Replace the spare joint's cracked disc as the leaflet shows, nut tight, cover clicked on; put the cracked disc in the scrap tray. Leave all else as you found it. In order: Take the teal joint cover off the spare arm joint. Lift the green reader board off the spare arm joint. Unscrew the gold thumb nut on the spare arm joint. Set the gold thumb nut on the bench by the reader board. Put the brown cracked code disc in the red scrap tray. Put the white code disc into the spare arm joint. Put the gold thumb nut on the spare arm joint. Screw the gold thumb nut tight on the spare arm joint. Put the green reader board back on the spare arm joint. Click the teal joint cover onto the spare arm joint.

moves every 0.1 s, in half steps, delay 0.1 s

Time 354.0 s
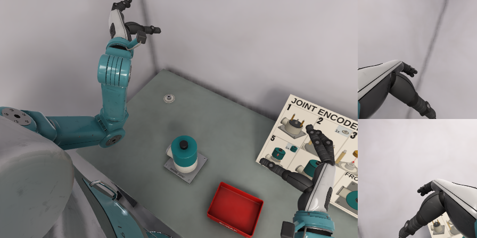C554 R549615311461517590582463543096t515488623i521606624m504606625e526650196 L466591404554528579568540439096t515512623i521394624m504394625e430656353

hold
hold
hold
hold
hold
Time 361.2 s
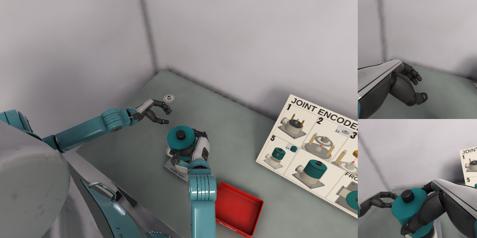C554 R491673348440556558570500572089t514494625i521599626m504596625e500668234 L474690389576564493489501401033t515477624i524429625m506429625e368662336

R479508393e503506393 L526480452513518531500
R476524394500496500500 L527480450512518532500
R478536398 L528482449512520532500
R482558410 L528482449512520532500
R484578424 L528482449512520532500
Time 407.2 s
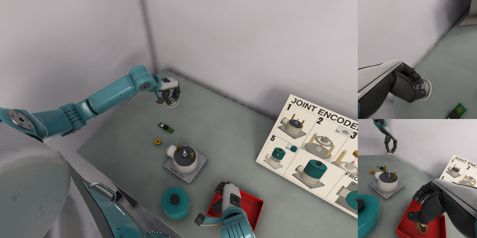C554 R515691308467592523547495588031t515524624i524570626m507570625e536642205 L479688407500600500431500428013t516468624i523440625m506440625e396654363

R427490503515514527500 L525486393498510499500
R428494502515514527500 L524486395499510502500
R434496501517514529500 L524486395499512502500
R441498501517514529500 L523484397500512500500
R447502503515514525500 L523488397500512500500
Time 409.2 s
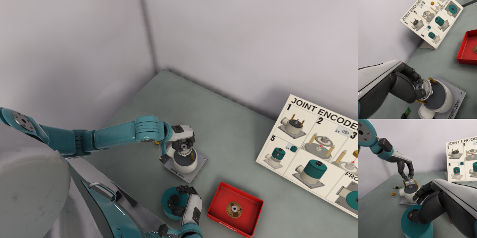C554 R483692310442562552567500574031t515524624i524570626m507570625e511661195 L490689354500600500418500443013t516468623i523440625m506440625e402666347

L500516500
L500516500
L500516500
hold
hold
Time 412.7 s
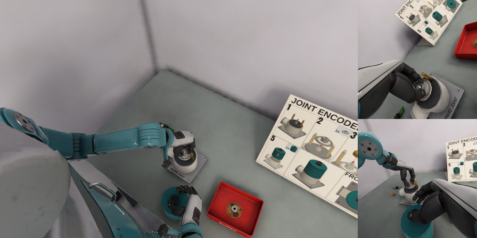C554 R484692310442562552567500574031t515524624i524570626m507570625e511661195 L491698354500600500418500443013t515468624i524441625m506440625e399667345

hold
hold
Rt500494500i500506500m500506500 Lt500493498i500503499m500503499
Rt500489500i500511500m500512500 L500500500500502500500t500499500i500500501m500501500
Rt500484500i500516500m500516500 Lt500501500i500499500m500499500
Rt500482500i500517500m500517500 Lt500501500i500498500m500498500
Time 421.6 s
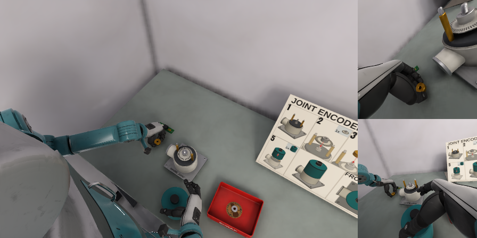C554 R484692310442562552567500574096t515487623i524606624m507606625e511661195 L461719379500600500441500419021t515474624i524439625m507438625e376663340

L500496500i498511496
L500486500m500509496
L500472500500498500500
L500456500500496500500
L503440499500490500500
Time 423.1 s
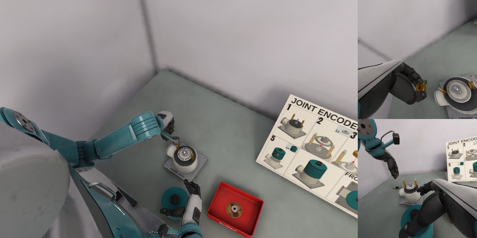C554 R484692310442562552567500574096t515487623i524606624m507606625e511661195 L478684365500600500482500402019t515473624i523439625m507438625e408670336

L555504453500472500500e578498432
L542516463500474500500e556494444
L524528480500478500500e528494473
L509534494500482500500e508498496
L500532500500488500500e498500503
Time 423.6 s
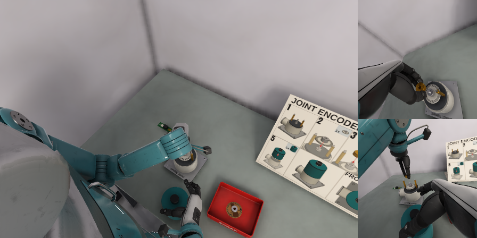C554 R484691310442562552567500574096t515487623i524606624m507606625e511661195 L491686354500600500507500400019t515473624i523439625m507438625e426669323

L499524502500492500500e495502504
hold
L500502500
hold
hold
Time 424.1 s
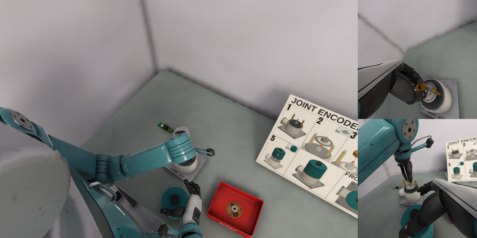C554 R484692310442562552567500574096t515487623i524606624m507606625e511661195 L491691354500600500513500401019t515473624i523439625m507438625e426669324

Lt501480494i499510497m499508497
hold
hold
hold
hold
hold
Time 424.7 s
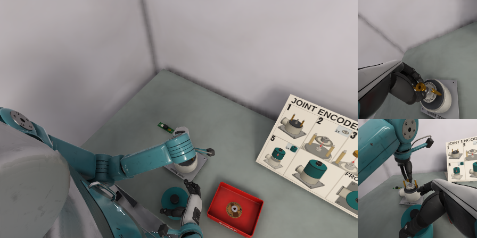C554 R484692310442562552567500574096t515487623i524606624m507606625e511661195 L491691354500600500513500401019t514472624i524439626m506438625e426669324

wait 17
Lt503480494i498510497
hold
hold
hold
hold
hold
hold
hold
hold
hold
L500502500
L500504500e496498512
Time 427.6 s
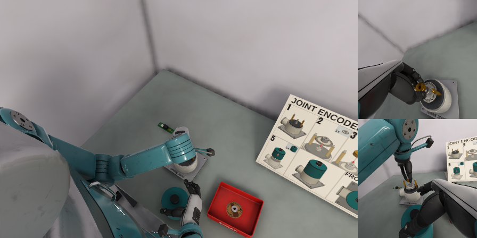C554 R484692310442562552567500574096t515487623i524606624m507606625e511661195 L491691354500600500513500401019t515472624i524439626m506438625e426669324

L500508500
L499510502
L498512499
L500510500
L500506500
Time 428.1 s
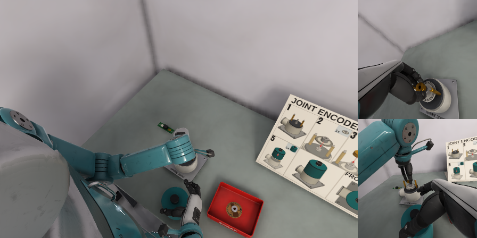C554 R484692310442562552567500574096t515487623i524606624m507606625e511661195 L490694354500600500513500401019t515472624i524439626m506438625e425669325

Lt503480494i498511496
hold
hold
L500500500500544500500t503483495i498509497m500508497
L500502500500590500500t501493499i499504499m500503499
L500502500498610499500t499500500i500499500m500499500e406500576
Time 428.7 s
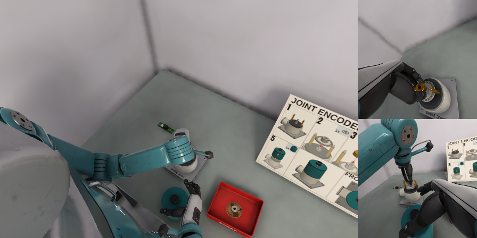C554 R484692310442562552567500574096t515487623i524606624m507606625e511661195 L491694354500600500502500400019t515472624i525439626m506438625e422670326

L500502500498612499500t499500500i500501500m500499500
L500502500500612500500i500501500m500501500
L500500500500612500500m500501500
L500500500498610499500
L499500502498602499500t499497499
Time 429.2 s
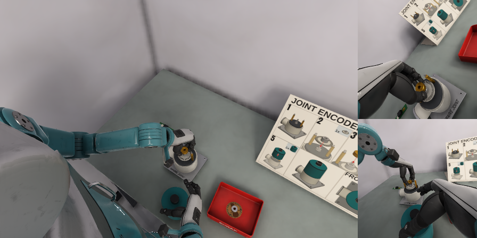C554 R484692310442562552567500574096t515487623i524606624m507606625e511661195 L491695354499600501415500447022t515474625i525437626m506437625e400665348

L499498502498564499500i499503499
L499498502498524499500m500502499
Li499504499
Lt500497500i499505499
Lt501496499i499506498
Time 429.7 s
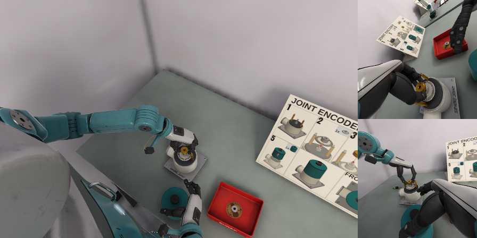C554 R484692310442562552567500574096t515487623i524606624m507606625e511661195 L491695354500600501400500493021t515473624i525437626m506437625e395657360

L500498500t501492499i498508498m500503499
L500492500t501489497i498509497m500505498
L500490500t501490498
Lt501492498i499508498m500503499
Lt501494499i499507498
Lt500495499i499506498m500502499
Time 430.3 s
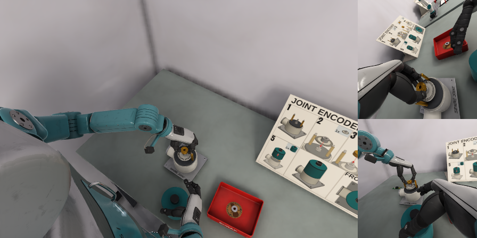C554 R484692310442562552567500574096t515487623i524606624m507606625e511661195 L491694354500600500400500493020t515472624i525437626m506438625e395657360

Lt500496499m500501499
Lt500497500i499505499
Lt501497499
L498498499499502502500i499504499m501500500
L498498499t500498499i500502499m500500501
Lt500501500i500500499m499500500
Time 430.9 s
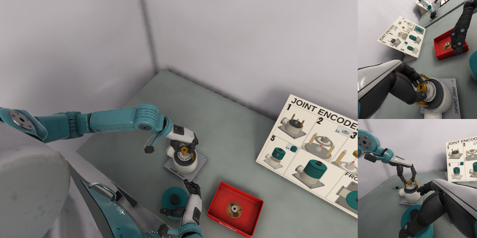C554 R484692310442562552567500574096t515487623i524606624m507606625e511661195 L491693354500600500400500493021t515473624i524437627m506438625e395657360

L498498499500470500500i500499500m499499500
L500500500500424500500t500502500i500498500m500498499
L500502500500396500500t500503500i500498500m500497500
L500500500500388500500t500504500i500496500m500496500
L504502505502414501500t500508500i499489499m500491500
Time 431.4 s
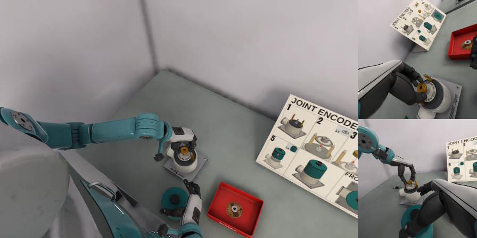C554 R483692310442562552567500574096t515487623i524606624m507606625e511661195 L491693354500600499413499451026t514476624i525435626m506435625e399664350

L510506514502452501500t501512500i499485499m501486500
L515508520502482501500t501509500
L514504522t501504500i500494500
L507502522i500499500e504494515
L497500525e493494517
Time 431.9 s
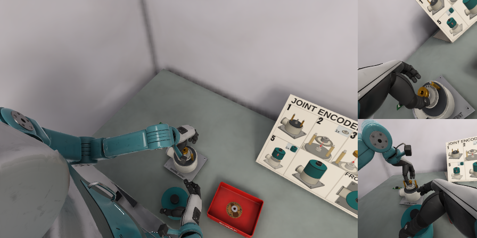C554 R483692310442562552567500574096t515487623i524606624m507606625e511661195 L493694358500600499441499419055t515490624i524419625m506421625e409668341

L497500529t500493500e491494516
L501500530501498498500t499490500
L511500527t500487500
L519500518t502486500
L525500505t505488500
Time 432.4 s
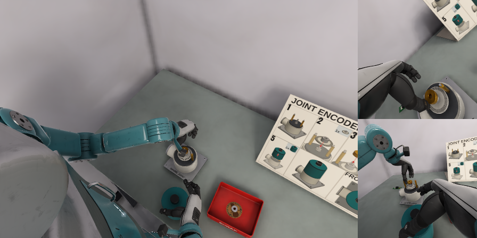C554 R483691310442562552567500574096t515487623i524606624m507606625e511661195 L493694364500600500441500419057t511492624i524420625m506420625e408666344

L526500494t506491499
L521500483t506496500
L517500475t505501500
L508500474t503504501
L499502473t502506501
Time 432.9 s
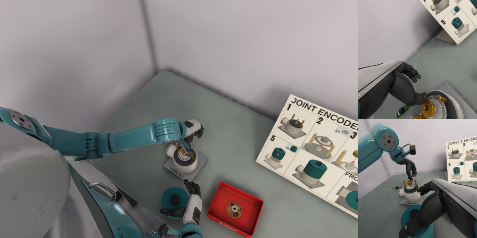C554 R484692310442562552567500574096t515487623i524606624m507606625e511661195 L499694363500600500441500419043t516477623i524420625m506420625e413666343

L489502478t500508501
L481502485t498509500
L476502496t496510500
L474502506t495509500
L477502516t494507500
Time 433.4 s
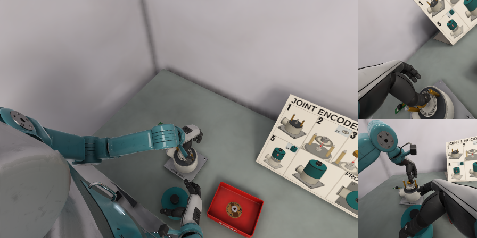C554 R484692310442562552567500574096t515487623i524606624m507606625e511661195 L496694358500600500441500419049t520484624i524420625m506420625e411668341

L480502525t492503500
L488502531t491498500
L499500533t492494500
L511500527t495491500
L518500517t499489500
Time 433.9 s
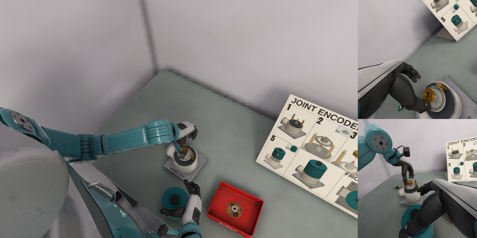C554 R483691310442562552567500574096t515487623i524606624m507606625e511661195 L493695363500600500441500419061t512496624i524420625m506420625e408667343

L523498506t503489500
L524498497t505490500
L523498487t507493501
L519500476t509497501
L510502471t509501501
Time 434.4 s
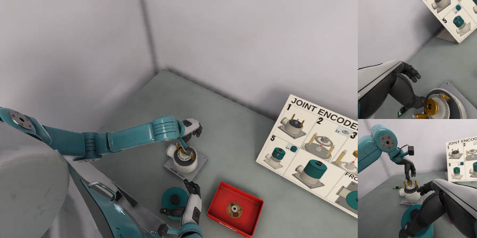C554 R483692310442562552567500574096t515487623i524606624m507606625e511661195 L497695364500600500441500419046t508481623i524420625m506420625e412666344

L502504470t509506501e502504494
L490504476t506510501e492504497
L482502483t503512501
L477502494t499512501
L475502505t496510500
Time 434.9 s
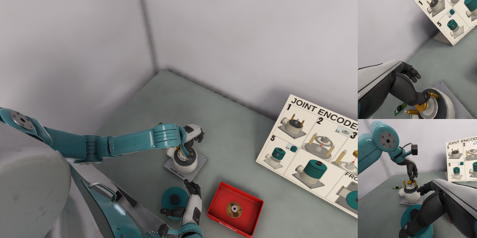C554 R484692310442562552567500574096t515487623i524606624m507606625e511661195 L498695358500600500441500419047t522481624i524420625m506420625e412667342

L477500516t495506500
L481500524t493502499
L490502529t492498500
L498500530t491494500
L510500528t493490500
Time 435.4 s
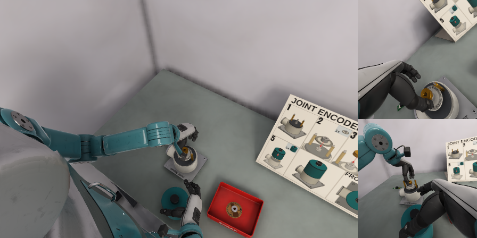C554 R483691310442562552567500574096t515487623i524606624m507606625e511661195 L493695361500600499441500419063t518497624i524420625m506420625e408667343

L518500520t497487500
L524498507t501487500
L527498497t504489500
L525498485t506492500
L520500475t508496500
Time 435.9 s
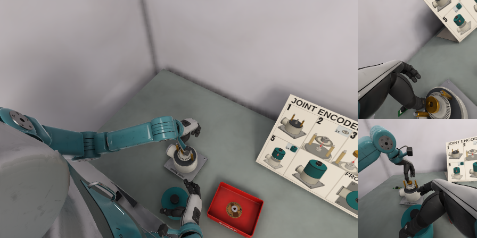C554 R483692310442562552567500574096t515487623i524606624m507606625e511661195 L496695365500600500441500419050t508484624i524420625m506420625e411666344

L510500471t508501501
L502502470t508506501
L491502474t506510501
L484504481t503512501
L477504494t499512501
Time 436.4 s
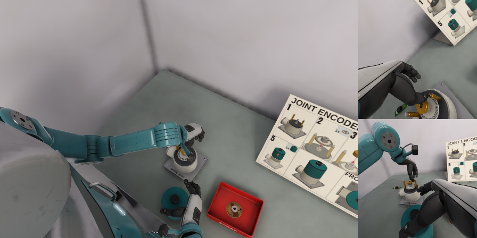C554 R484692310442562552567500574096t515487623i524606624m507606625e511661195 L499695359500600500441500419043t519477623i524420625m506420625e413667341

L475502505t496511501
L477502516t494508500
L479502524t492505500
L487500530t490500500
L497500532t490495500
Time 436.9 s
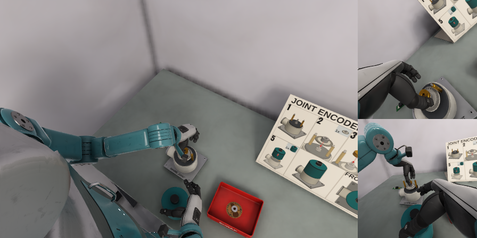C554 R484691310442562552567500574096t515487623i524606624m507606625e511661195 L493695360500600499441500419061t521495624i524420625m506420625e408668342

L511500527t493491500
L519500518t497489500
L524500504t501490500
L523498494t504492500
L523498484t507494500
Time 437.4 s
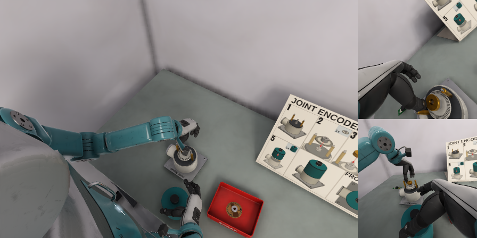C554 R483692310442562552567500574096t515487623i524606624m507606625e511661195 L495695365500600500441500419054t507489624i524420625m506420625e410667344

L519500476t508497500e516498494
L512502469t509501501
L500502468t509505501
L489504473t507509501
L481504482t503511501
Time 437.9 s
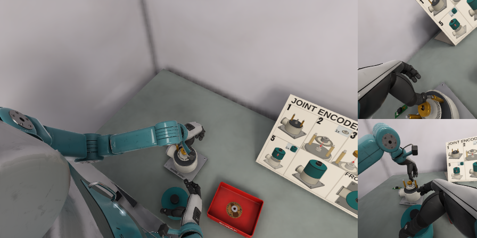C554 R484692310442562552567500574096t515487623i524606624m507606625e511661195 L499695360500600500441500419042t516477623i524420625m506420625e413667342

L476504493t499512501
L473502503t496510501
L476502500t494508500
L475502487t492504500
L482502488t492501500
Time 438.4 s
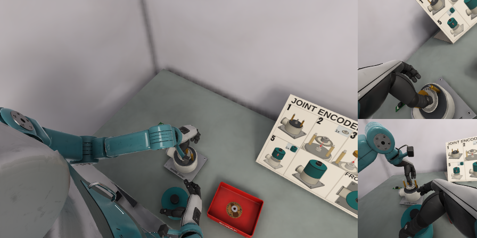C554 R484692310442562552567500574096t515487623i524606624m507606625e511661195 L494695358500600500441500419056t521491625i524420625m506420625e409668341

L493500493t497497500
Lt500495500
hold
hold
hold
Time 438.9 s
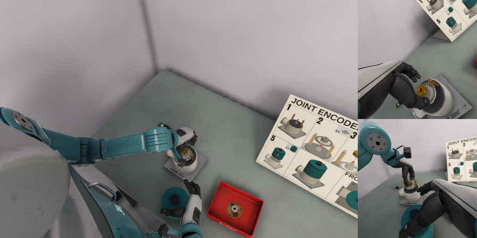C554 R484692310442562552567500574096t515487623i524606624m507606625e511661195 L492695356500600500441500419053t515488624i524420625m506420625e407668340

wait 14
L495500494500496500500t500495500i500505500m500505500
L492500487500492500500t500490500i500511500m500510500
L495500489500484500500t500498500i500501500m500501500
L498500496500472500500t501490498i499504499m500504499
L500502500500452500500t500497500i500504500m500504500
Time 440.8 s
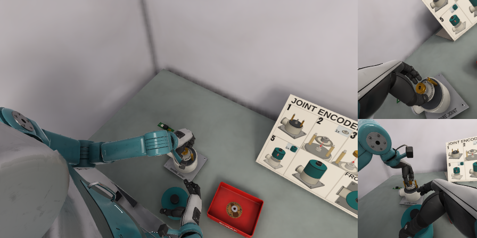C554 R483692310442562552567500574096t515487623i524606624m507606625e511661195 L491695354500600500449500414041t515481625i524425625m506425625e407669338

L500502500500434500500t500497500i500505500m500504500e555506455
L500500500501416503500t499498501i500504501m500503501
L500498500501412503500t500492498i500503499m500503499
L501498498502442501500t500499500i500501500m500501500
Lt500501500
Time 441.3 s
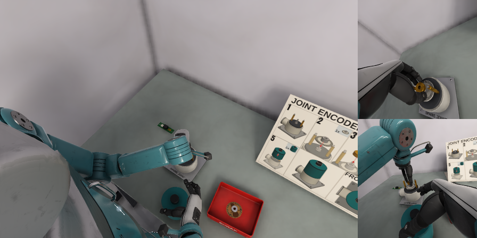C554 R484692310442562552567500574096t515487623i524606624m507606625e511661195 L491695354500600499512499401027t515473624i524432625m506431625e422670326

L500500500500496500500m500500501
L500500500
hold
L500500500500498500500t500496500i500505500m500504500
L500500500500492500500m500505500
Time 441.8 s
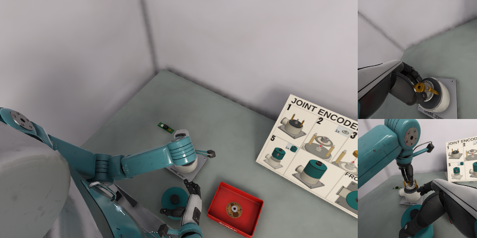C554 R484692310442562552567500574096t515487623i524606624m507606625e511661195 L491695354500600500516500401029t515475624i524431625m506431625e425669324

L500500500500486500500t500496500i500505500m500505500
L500500500500486500500t500501500i500502500m500502500
L500500500500494500500t501493498i499504499m500504498
L500500500500508500500t502483495i499508497m499508496e491500513
L500500500500534500500t503474491i498512495m499512494e470506526
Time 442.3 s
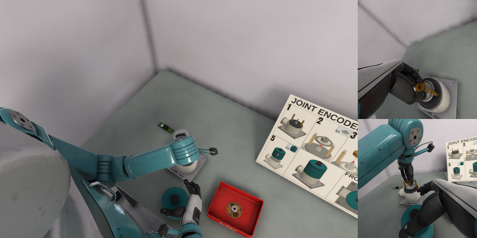C554 R484692310442562552567500574096t515487623i524606624m507606625e511661195 L491695354500600500524500403021t515472624i524436625m507435625e427669323

L502500501500572500500t503476492i498511496
L502500501500600500500t502476492i498511497
L499500502500612500500m500511496
L499498502501596498500
L499498502501554498500
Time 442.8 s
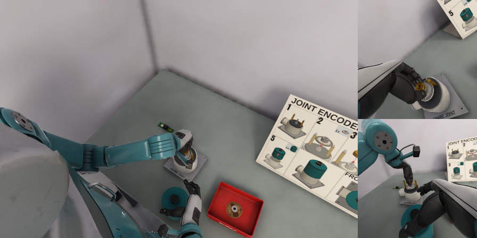C554 R483691310442562552567500574096t515487623i524606624m507606625e511661195 L491696354499600500451500413019t516471624i523438625m506437625e411670335

hold
hold
hold
L502500501498506499500
L502500501500532500500
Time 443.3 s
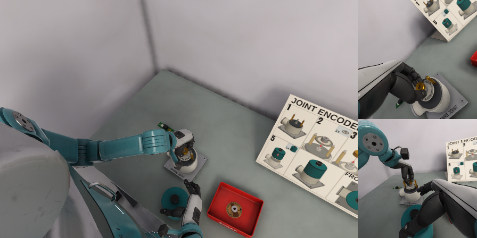C554 R484692310442562552567500574096t515487623i524606624m507606625e511661195 L491695354500600500438500421018t516470624i523437625m506437625e405669340

L502500501500558500500
L501500503500572500500t500476491
L501500503500576500500
L502500501500576500500
L501498503498572499500
